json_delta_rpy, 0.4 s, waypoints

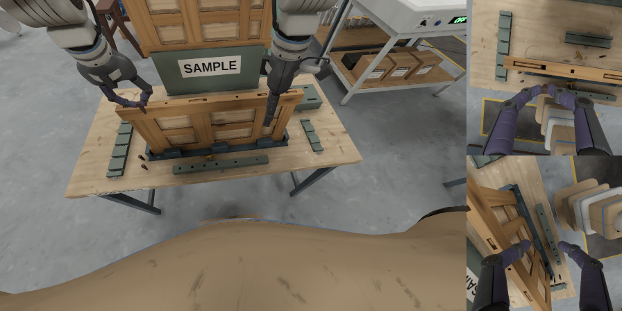R 379 -136 312, 1 3 -100, -93 37 0, 45, tips 0 -31 146, 0 30 146. L 459 200 312, 25 5 -97, 17 -98 0, 5, tips 0 11 145, 0 -10 146. Base. Camera 107 -8 609, 47 -7 -88, -13 -99 0

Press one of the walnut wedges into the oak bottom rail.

{"right": {"position": {"x": 0.3, "y": -0.2, "z": -0.2}, "rotation": {"roll": 0.0, "pitch": 0.1, "yaw": 0.0}, "grip": 0.36, "thumb": {"thumb_x": 0.0, "thumb_y": -0.5, "thumb_z": 0.0}, "index": {"index_x": 0.0, "index_y": 0.7, "index_z": -0.1}}, "left": {"position": {"x": 36.8, "y": 7.3, "z": 8.7}, "rotation": {"roll": -0.1, "pitch": -0.3, "yaw": -9.9}, "grip": 0.00, "thumb": {"thumb_x": 0.0, "thumb_y": -24.9, "thumb_z": -14.3}, "index": {"index_x": 0.0, "index_y": 36.1, "index_z": -24.6}}}
